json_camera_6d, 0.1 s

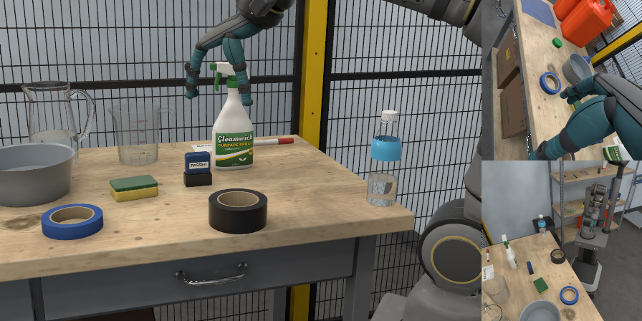R -30 -92 728, -2 95 31, -87 -17 46, 78, tips 13 -5 105, 18 85 105, 3 87 105. Camera 436, 1 -95 -31
{"arm": {"position": [-0.030, -0.092, 0.728], "rotation": [-0.493, 0.263, -0.829, -0.870, -0.166, 0.464], "gripper": 0.078, "thumb": [0.013, -0.005, 0.105], "index": [0.018, 0.085, 0.105], "middle": [0.003, 0.087, 0.105]}}

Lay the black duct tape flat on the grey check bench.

{"arm": {"position": [-0.023, -0.082, 0.758], "rotation": [-0.530, 0.256, -0.808, -0.848, -0.178, 0.500], "gripper": 0.079, "thumb": [0.013, -0.006, 0.105], "index": [0.018, 0.086, 0.105], "middle": [0.003, 0.086, 0.105]}}
